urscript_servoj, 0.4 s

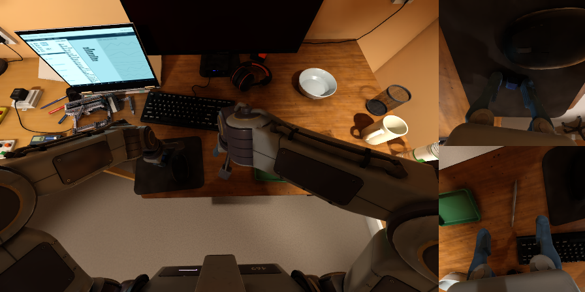R joints 147 -1 47 98 38 -51 11, 366 -38 875, 0 0 -100, 0 100 0, 72. L joints 143 7 12 112 15 -32 79, 384 203 768, 0 0 -100, -99 14 0, 30. Torso joints 455. Base. Camera 216 -1 1312, 36 -1 -93, -2 -100 0
servoj([2.5694, -0.0152, 0.8210, 1.7137, 0.6650, -0.8911, 0.1905]) # right
rq_move(0) # right
servoj([2.4962, 0.1246, 0.2111, 1.9478, 0.2648, -0.5549, 1.3823]) # left
rq_move(147) # left
set_torso([0.455])
set_base([0.000, 0.000, 0.0000])

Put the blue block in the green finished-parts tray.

servoj([2.4939, 0.1179, 0.2142, 1.9471, 0.2708, -0.5525, 1.3942]) # left
rq_move(211) # left
